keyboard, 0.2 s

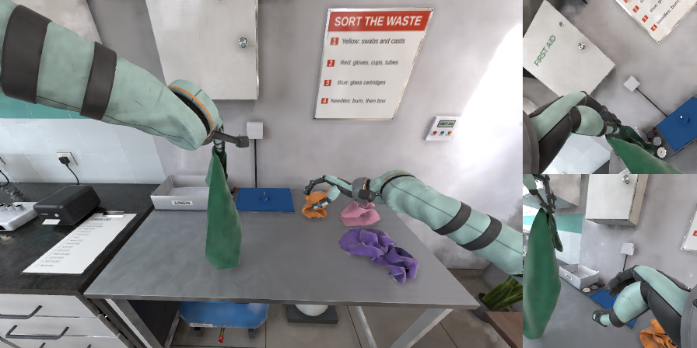R 142 307 397, -68 73 5, -25 -30 92, 36, tips 13 15 105, 18 63 105, 3 63 105. L -105 159 415, -4 88 48, 6 48 -88, 0, tips 11 -35 105, 19 -42 106, 3 -46 104. Base. Head 2 27. Camera 600, 0 50 87, 100 0 0

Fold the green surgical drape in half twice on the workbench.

-
